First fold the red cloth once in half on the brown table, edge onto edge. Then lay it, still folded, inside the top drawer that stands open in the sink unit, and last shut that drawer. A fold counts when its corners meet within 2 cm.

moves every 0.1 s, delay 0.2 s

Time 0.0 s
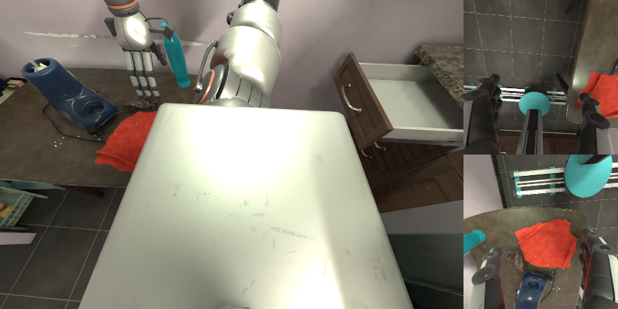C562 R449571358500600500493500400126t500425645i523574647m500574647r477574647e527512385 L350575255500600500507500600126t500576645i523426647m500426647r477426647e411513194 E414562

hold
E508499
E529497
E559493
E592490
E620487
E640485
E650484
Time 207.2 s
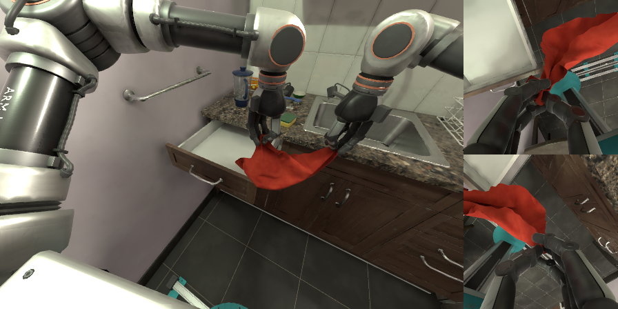C542 R576564336500600500594500534000t500495644i523496644m500510650r477496644e634527281 L527564344500600500559500419000t500508644i523506644m500491649r477504644e442500330 E515542

hold
hold
hold
hold
hold
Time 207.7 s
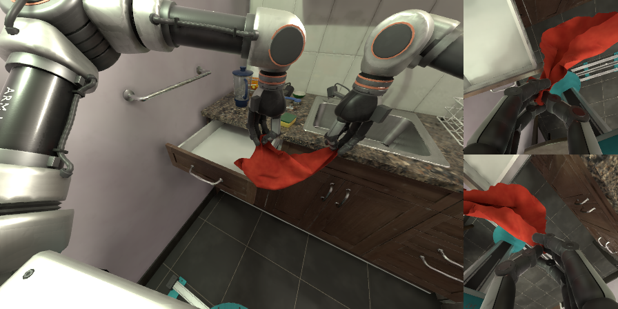C542 R576564336500600500594500534000t500495644i523496644m500510650r477496644e634527281 L527564344500600500559500419000t500508644i523506644m500491649r477504644e442500330 E515542

hold
R493500508502501500500 L494500510502500501500
R486500518504502500500 L487500521505501501500
R479501526506503500500 L480501530507501502500
R474501531507504500500 L476501536508501503500
R472501534508505501500 L474501540509502503500
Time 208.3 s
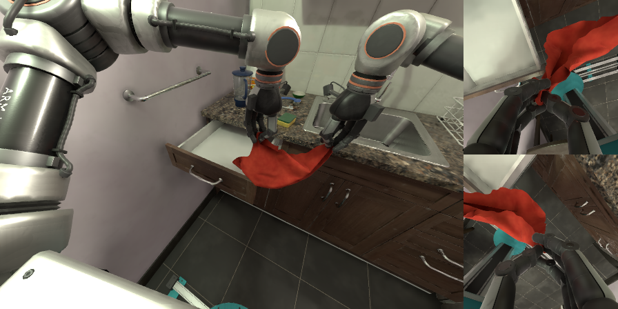C542 R572564341500600504595499532000t500495644i523496644m500510650r477496644e630527285 L523564350499600505559505419000t500508644i523506644m500491649r477504644e438501331 E515542

R471501536509505501500 L474500542510502503500
R471501536509505500500 L473501543511502503500e485502500
R471502537510505500500 L473502544511502503500e486503500
R471504537510505501500 L475503543510502502500e487506501
R473507537509505501500 L477505543510501502500
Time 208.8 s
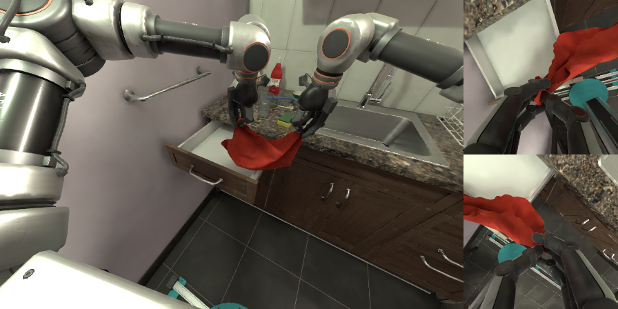C542 R557565360500598518597495523000t500495644i523496644m500510650r477496644e615525296 L508565373494597522555522420000t500507644i523506644m500491649r477504644e430504331 E515542

R478512536508505501500 L481509543509500502500
R481518535508505501500 L484513542509500502500
R485524535507506501500 L488517541508500501500
R487526535507506500500 L491519541508500500500e502514508
R487528534507505500500 L492520541508500500500e504514508
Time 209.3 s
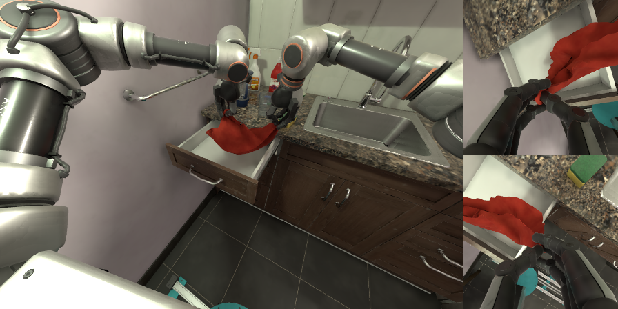C542 R544571380501595532599494513000t500495644i523496644m500510650r477496644e600529304 L497569397491592537553536424000t500507644i523506644m500491649r477504644e428510335 E515542

R488529533506505501500 L492521539507500500500e505517509
R489530530506505501500 L493522536507500500500e505519509
R489530528505505500500 L493522532506499500500e506518508
R491531522504504500500 L494524525e505517507
R492532517503502499500 L494525518e503516506
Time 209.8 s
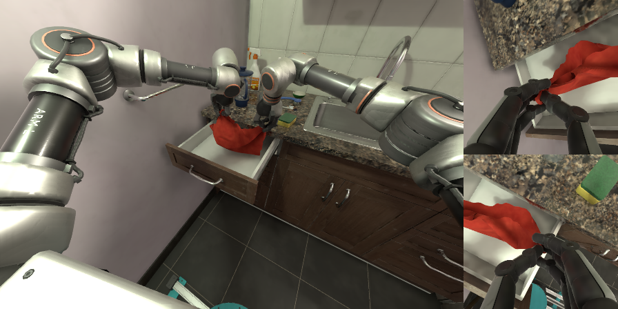C542 R537587398504591540600495502000t500495644i523496644m500510650r477496644e585538310 L493580418490587548554545429000t500507644i523506644m500491649r477504644e431519339 E515542

R493532513 L495526512e502514505
R492532509500500499500 L495526508499500500500
R493531505499500499500 L493526503498499500500
R493528502499499499500 L492526499497499501500
R493523498498498499500 L491524494496500501500
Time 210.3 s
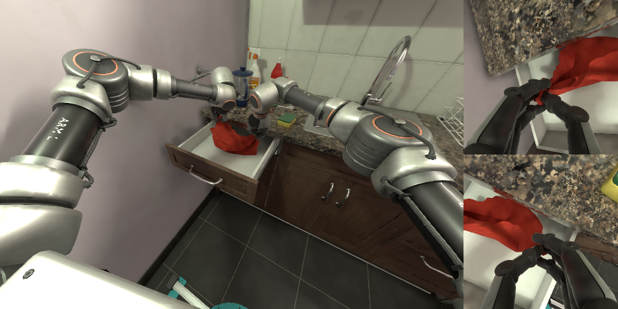C542 R533604405507591541600493500000t500495644i523496644m500510650r477496644e575549312 L489594426489587548554545429000t500507644i523506644m500491649r477504644e432528342 E515542

R492519494497497499500 L491522490495499502500
R491516491496497500500 L490520487494499502500
R491514489496497501500 L489519485493499502500
R491513489495496501500 L488520484493499503500e496502500
R492512489495496500500 L489520483493499503500
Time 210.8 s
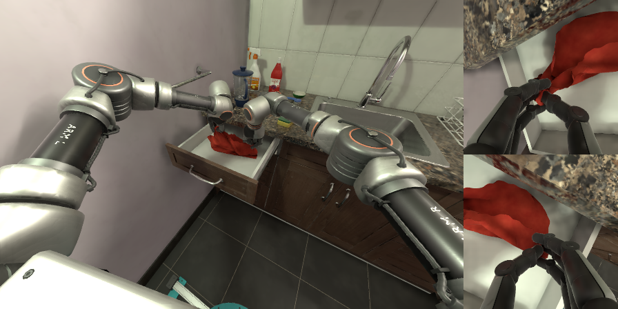C542 R528616403506593537600492504000t500495644i523496644m500510650r477496644e572554313 L484607421486591539554540426000t500507644i523506644m500491649r477504644e429532343 E515542

R491512488495496500500 L489519483493498503500
R491513488495496501500 L489519483493498503500
R491513488495496501500 L489519484493499502500
R491513488495496500500 L489520484493499502500
R491512488495496500500 L488520483493498503500
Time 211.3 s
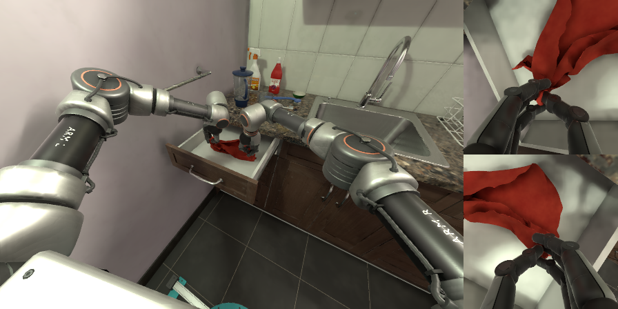C542 R524623396502596528599494513000t500495644i523496644m500510650r477496644e571558313 L478618412480594527554534423000t500507644i523506644m500491649r477504644e427535343 E515542

R491512489495496500500 L488519483493498503500
R491512489495497501500 L490518485493499502500e499503500
R492511490495497501500 L491517486493499502500e500503500
R494509492496497500500 L492514488495499502500e499506501
R495507494497498500500 L493511491496499502500e496511501
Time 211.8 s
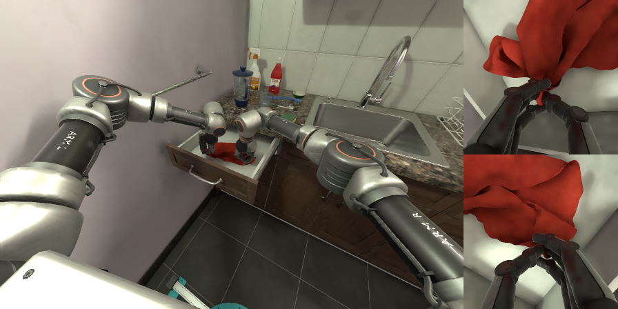C542 R519629390500598520598496520000t500495644i523496644m500510650r477496644e568562312 L471628403476596514555526420000t500507644i523506644m500491649r477504644e425538343 E515542

R497504496 L496506495
L499502498499500500500
hold
hold
hold
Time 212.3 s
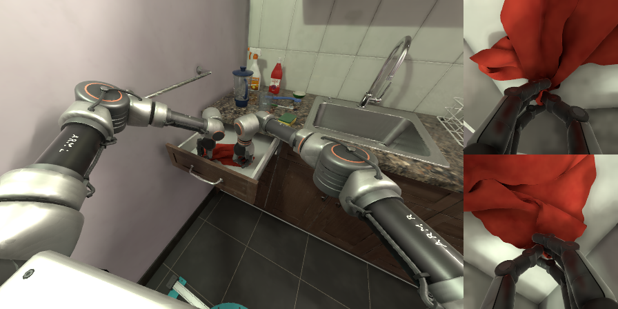C542 R517632387499599516597497522000t500495644i523496644m500510650r477496644e567563312 L469632399474596509555523420000t500507644i523506644m500491649r477504644e424541343 E515542

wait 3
Rt500509495i500501500m500484493r500501500 Lt500492496i500499500m500513494r500498500
Rt500500498i500510502m500494495r500509502 L500500499t500500498i500489502m500504496r500490502
R501500500t500487501i500519503m500508498r500519503 L500500498t500512501i500482502m500491497r500485502
Rt500481501i500524502m500512497r500523502 L500500498t500518501i500478502m500488497r500480502
R501500500t500479501i500519501m500514497r500519501 L501500498t500520502m500484498r500484501
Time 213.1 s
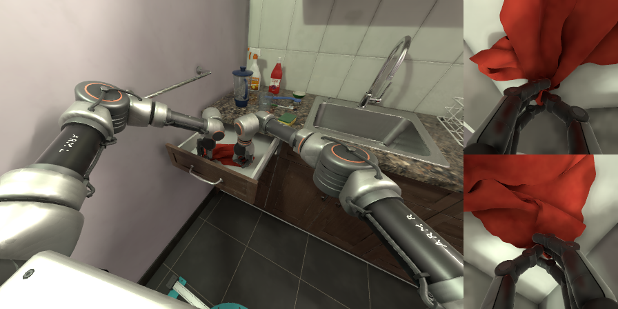C542 R517632387499599516597497522000t500495643i523500645m500511649r477500645e567563312 L469632399474596509555523420000t500507643i523502644m500490648r477500644e424541343 E515542

R501500501t500487501i500512501m500509499r500512501 L501499497t500512501i500484501m500489500r500484501
R501499501t500494500r500506500 L501499497i500489501m500495501r500490501
R501498500m500501500r500503500 L500498497
R501496499 L500496497
R500493499i500501500 L499492497
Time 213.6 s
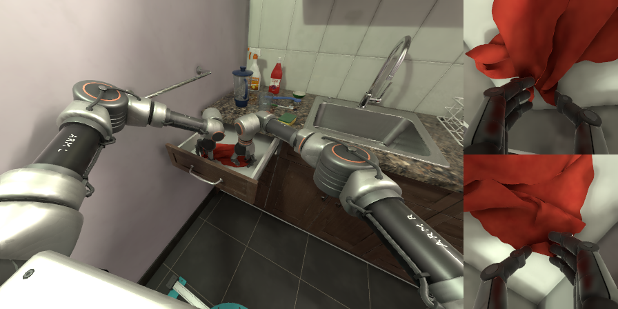C542 R518632388499599516597497522030t500476645i523522647m500523647r477522647e567563312 L469632397474596509555523420032t500526645i523478646m500476646r477478646e423540343 E515542

R500488498 L499488497
R500484498 L498484497
R500482497 L498482498
R500481497 L498481498
R499482497 L498482499
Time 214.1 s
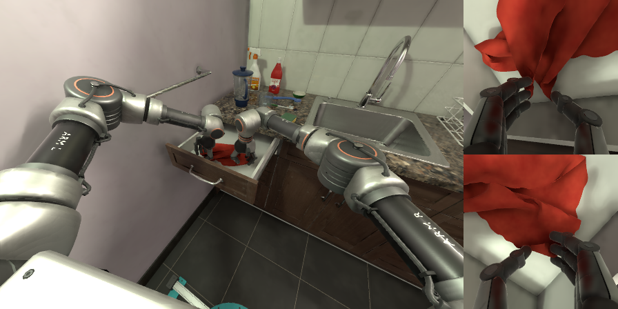C542 R518627387499599516597497522030t500475645i523523647m500523646r477523646e569560312 L469627396474596510555523420032t500526645i523476646m500476647r477476646e421538342 E515542

R499485497 L498485499
R500491498 L499491500
L500497500
L500500500
hold
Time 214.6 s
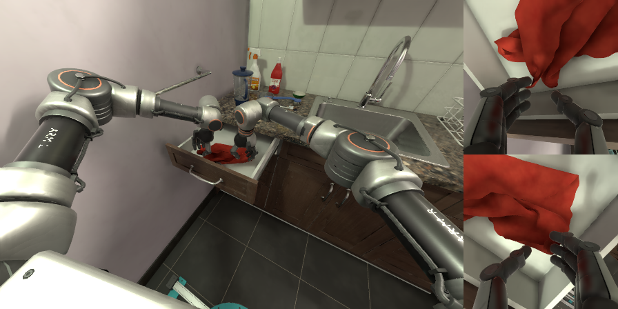C542 R518618385499599516597497522030t500475645i523523647m500523646r477523646e572555313 L468618395474596510555523420032t500526645i523476646m500476647r477476646e419534341 E515542

hold
hold
hold
R500500500
hold
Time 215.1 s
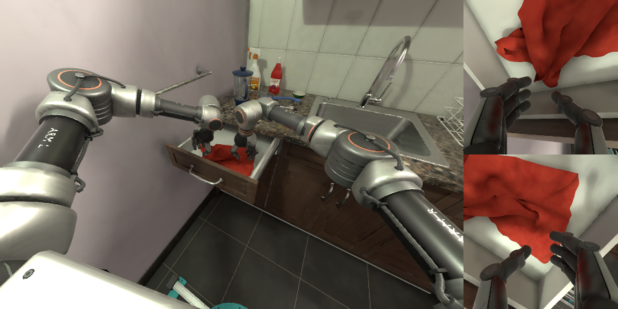C542 R518618385499599516597497522030t500475645i523523647m500523646r477523646e572555313 L468618395474596509555523420032t500526645i523476646m500476647r477476646e418534341 E515542

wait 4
R502500500 L502500500 B500500501
R505500499 L505500500 B500501503
R508500498500501500500 L509500501500501500500 B501502506
R511500498 L512500501500502500500e511497502 B501502508
R514500498500502500500 L515501501500502500500 B500503510
R517500496500503500500 L518499500500503500500 B501504511
